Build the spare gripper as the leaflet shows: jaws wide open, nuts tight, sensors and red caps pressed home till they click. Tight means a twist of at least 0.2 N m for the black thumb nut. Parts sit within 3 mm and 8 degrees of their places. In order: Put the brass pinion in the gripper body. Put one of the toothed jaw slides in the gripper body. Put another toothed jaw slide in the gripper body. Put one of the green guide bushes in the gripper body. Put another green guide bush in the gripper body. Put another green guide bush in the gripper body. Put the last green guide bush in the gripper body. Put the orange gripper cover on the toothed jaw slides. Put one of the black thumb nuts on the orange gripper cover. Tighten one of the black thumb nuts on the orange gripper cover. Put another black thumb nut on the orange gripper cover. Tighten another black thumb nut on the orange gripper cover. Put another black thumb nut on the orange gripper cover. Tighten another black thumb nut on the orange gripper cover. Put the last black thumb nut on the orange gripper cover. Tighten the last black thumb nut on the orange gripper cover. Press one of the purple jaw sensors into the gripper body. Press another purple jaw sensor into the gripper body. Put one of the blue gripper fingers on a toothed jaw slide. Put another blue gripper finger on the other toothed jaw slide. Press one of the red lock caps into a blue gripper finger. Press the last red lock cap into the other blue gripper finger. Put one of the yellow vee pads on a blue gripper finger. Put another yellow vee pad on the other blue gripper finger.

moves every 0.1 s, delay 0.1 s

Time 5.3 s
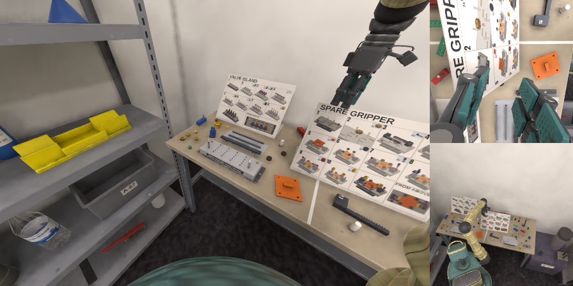C539 R608547363500600500418500442043e530459276

B535500500
B526500500
B516500500
hold
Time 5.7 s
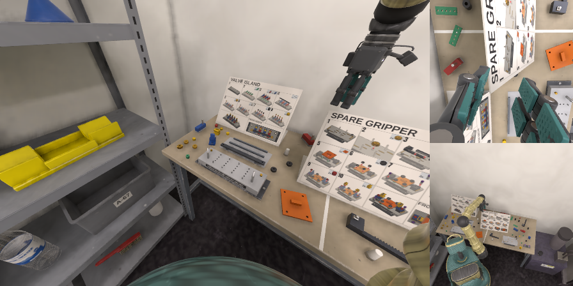C539 R608547363500600500418500442043e530459276

B501500498
B500500495
hold
hold
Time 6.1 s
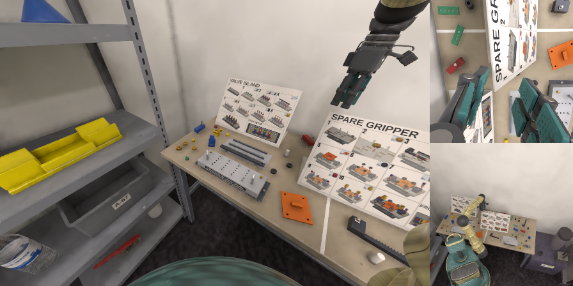C539 R608546363500600500418500442043e530459277

hold
R490503501500497500500
R479507504500493500500
R467511506500489500500
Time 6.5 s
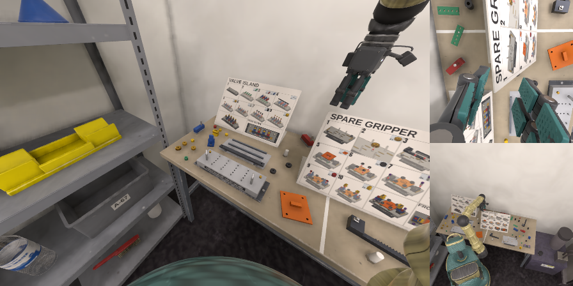C539 R606547363500600500419500441043e529459276

R458514507500486500500
R453516508500484500500e497496486
R452517509500483500500e500495486
R453516508500483500500e495498491
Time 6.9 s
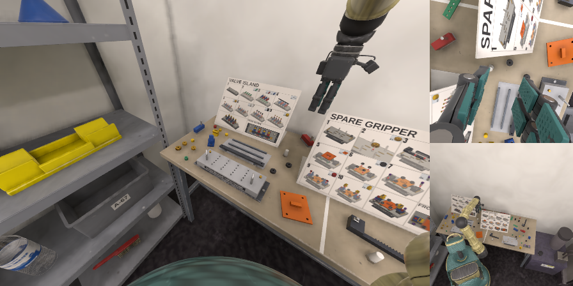C539 R589553367500600500433500426043e526458272

R451517509500483501500
R450517509500483501500e507496493
R452517509501483501500e509496495
R453517508501484501500e512497498
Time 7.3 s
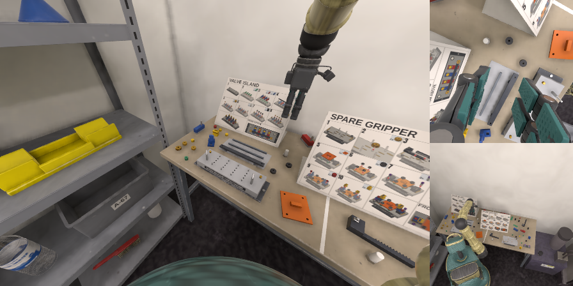C539 R568561371501600499455500411043e525457269

R451517509500484501500e516498501
R451516509500483501500e508500505
R452517509500483501500e509501509
R451517509500483501500e514501512
